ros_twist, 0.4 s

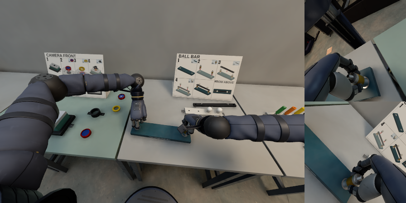R 435 -121 65, 0 1 -100, 97 24 0, 17, tips 15 30 124, 23 63 126, 5 62 125, -11 43 56, -22 42 51. L 439 138 65, 0 0 -100, 98 20 0, 18, tips 16 -30 124, 23 -63 125, 7 -62 125, -10 -43 55, -22 -42 50. Camera 131 10 555, 70 10 -71, 14 -99 0

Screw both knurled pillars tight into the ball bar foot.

right_twist: {linear: {x: 0.000, y: 0.000, z: 0.003}, angular: {x: -0.01, y: -0.01, z: -1.48}}
right_gripper: {position: 0.002}
right_thumb: {thumb_x: 0.000, thumb_y: 0.000, thumb_z: 0.000}
right_index: {index_x: 0.000, index_y: 0.000, index_z: 0.000}
right_middle: {middle_x: 0.000, middle_y: 0.000, middle_z: 0.000}
right_ring: {ring_x: 0.000, ring_y: 0.000, ring_z: 0.000}
right_little: {little_x: 0.000, little_y: 0.000, little_z: 0.000}
left_twist: {linear: {x: -0.001, y: -0.001, z: 0.002}, angular: {x: 0.00, y: 0.01, z: -1.48}}
left_gripper: {position: 0.003}
left_thumb: {thumb_x: 0.000, thumb_y: 0.000, thumb_z: 0.000}
left_index: {index_x: 0.000, index_y: 0.000, index_z: 0.000}
left_middle: {middle_x: 0.000, middle_y: 0.000, middle_z: 0.000}
left_ring: {ring_x: 0.000, ring_y: 0.000, ring_z: 0.000}
left_little: {little_x: 0.000, little_y: 0.000, little_z: 0.000}
